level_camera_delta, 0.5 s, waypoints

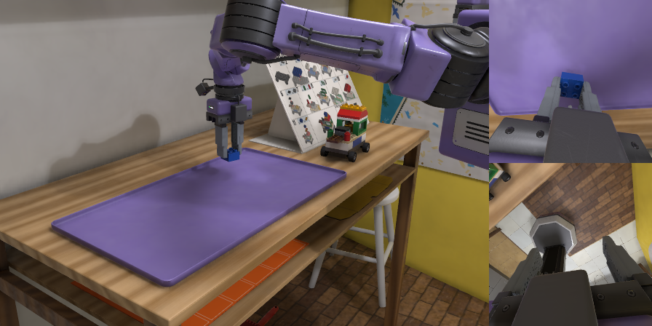R 574 121 1255, 0 100 0, 87 0 49, 94. L -33 348 1066, -1 100 0, -80 0 -60, 31. Camera 424, 0 34 94, 100 0 0

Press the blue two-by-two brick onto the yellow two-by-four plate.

R500500500 L661445617500481499469
